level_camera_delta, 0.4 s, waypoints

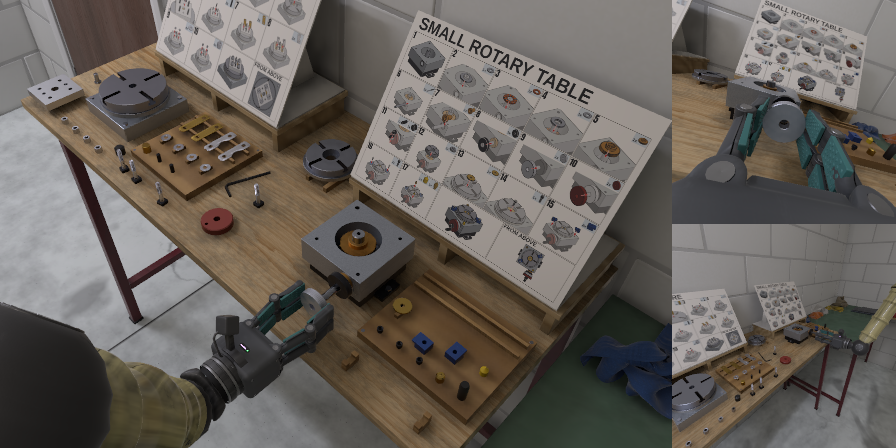R -38 729 538, 70 1 71, 71 0 -70, 49. Base. Camera 1650, 0 71 70, 100 0 0

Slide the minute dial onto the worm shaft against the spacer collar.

R504499504500500500491 B500500500
